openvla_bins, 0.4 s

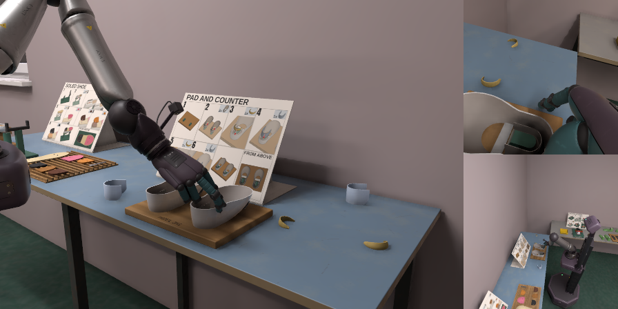R -64 96 842, 28 79 55, 74 18 -64, 93, tips 15 -8 124, 23 98 127, 7 102 125, -10 40 69, -21 39 60. Base. Camera 1160, 0 -97 -24

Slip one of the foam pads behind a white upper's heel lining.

186 72 131 98 102 144 180 128 140 129 128 116 128 128 115 128 128 128 126 128 128 128 128 128 128
